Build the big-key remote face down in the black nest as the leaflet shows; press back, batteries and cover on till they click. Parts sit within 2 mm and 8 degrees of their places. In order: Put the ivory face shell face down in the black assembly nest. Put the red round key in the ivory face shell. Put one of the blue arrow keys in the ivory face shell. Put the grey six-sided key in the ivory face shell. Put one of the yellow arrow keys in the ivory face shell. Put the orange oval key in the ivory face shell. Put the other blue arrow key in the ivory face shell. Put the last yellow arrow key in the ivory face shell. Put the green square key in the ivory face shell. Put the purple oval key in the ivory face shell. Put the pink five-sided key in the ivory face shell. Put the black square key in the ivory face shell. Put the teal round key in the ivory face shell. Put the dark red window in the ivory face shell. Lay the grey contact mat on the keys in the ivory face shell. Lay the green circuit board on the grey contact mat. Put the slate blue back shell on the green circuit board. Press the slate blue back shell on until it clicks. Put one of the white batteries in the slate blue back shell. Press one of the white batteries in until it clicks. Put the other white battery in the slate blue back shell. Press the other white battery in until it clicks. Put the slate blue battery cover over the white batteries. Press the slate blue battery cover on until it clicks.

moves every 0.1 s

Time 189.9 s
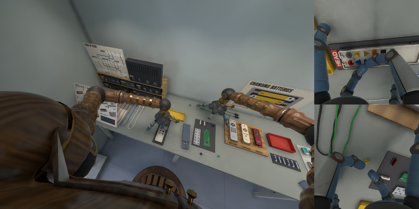C551 R622696375499600500428500431017t500481663i644500659m500518663r354500658e653586282 L513699354499600501533501406000t500510663i621500674m500490663r368500669e411610356 E520552

L499501499
hold
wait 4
Lt500499499m500503498
Lt500500499m500501500
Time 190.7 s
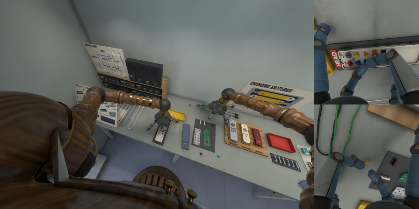C551 R622696375499600500428500431017t500481663i644500659m500518663r354500658e653586282 L513699354499600500533501406001t500510663i621500674m500490663r368500669e411610356 E520552

Lt500501500m500499500
Lt500502500m500498500
Lt500503500m500497500
Li510500494r494500496
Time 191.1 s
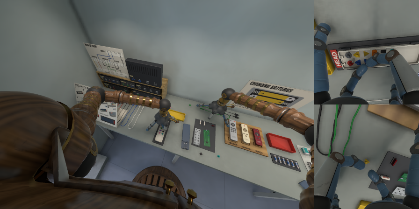C551 R622696375499600500428500431017t500481663i644500659m500518663r354500658e653586282 L513699354499600500533501406004t500512663i621500674m500488663r368500669e411610356 E520552

Li516500490r492500493
Li516500490r493500494
Li513500491r495500496
Li510500492
